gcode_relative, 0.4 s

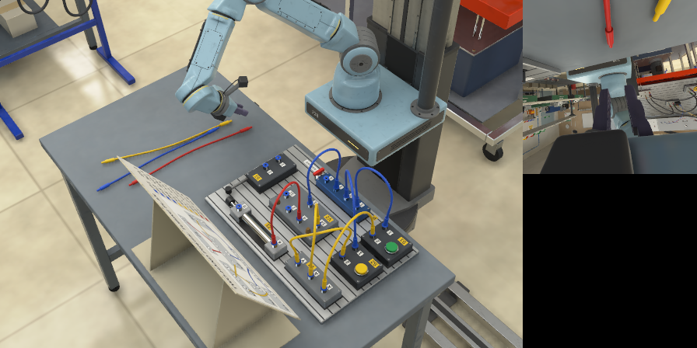R 446 -60 91, -72 7 -69, -8 -100 -2, 20. Base. Camera 1201 1160 1398, -37 -56 -74, -80 60 -5

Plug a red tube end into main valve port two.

G91 G1 X0.9 Y-3.9 Z-45.7 A-0.5 B3.4 C-3.8 S19.6
